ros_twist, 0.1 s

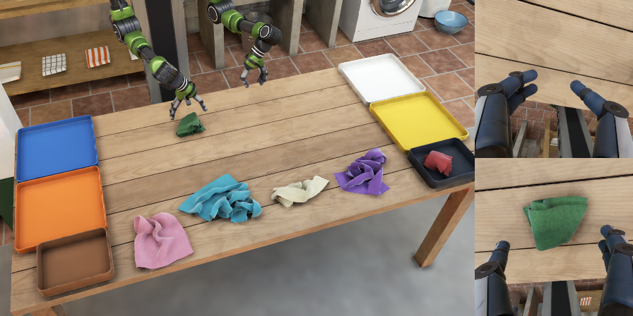R 536 -12 93, 0 0 -100, 0 -100 0, 126, tips 0 -75 145, 12 74 147, -12 74 146. L 503 301 152, 1 0 -100, 12 -99 0, 47, tips 0 33 146, 12 -32 147, -12 -31 147. Base. Camera 1978 -249 1393, -64 20 -74, 31 95 0

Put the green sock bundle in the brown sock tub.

right_twist: {linear: {x: 0.019, y: 0.000, z: -0.119}, angular: {x: 0.00, y: 0.01, z: -0.36}}
right_gripper: {position: 0.126}
right_thumb: {thumb_x: 0.000, thumb_y: 0.000, thumb_z: 0.000}
right_index: {index_x: 0.000, index_y: 0.000, index_z: 0.000}
right_middle: {middle_x: 0.000, middle_y: 0.000, middle_z: 0.000}
left_twist: {linear: {x: 0.000, y: 0.000, z: 0.000}, angular: {x: 0.00, y: 0.00, z: 0.00}}
left_gripper: {position: 0.048}
left_thumb: {thumb_x: 0.000, thumb_y: 0.000, thumb_z: 0.000}
left_index: {index_x: 0.000, index_y: 0.000, index_z: 0.000}
left_middle: {middle_x: 0.000, middle_y: 0.000, middle_z: 0.000}
cmd_vel: {linear: {x: 0.000, y: 0.000}, angular: {z: 0.00}}
